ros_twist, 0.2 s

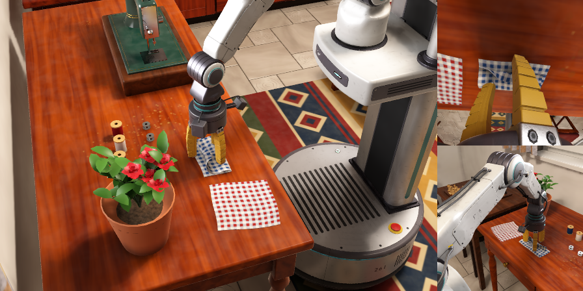R 555 178 778, 0 0 -100, 38 -93 0, 61. Camera 805 1067 1631, -22 -71 -67, -95 31 -2

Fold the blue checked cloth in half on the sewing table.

twist: {linear: {x: 0.067, y: -0.004, z: 0.000}, angular: {x: 0.00, y: -0.02, z: 0.00}}
gripper: {position: 0.060}
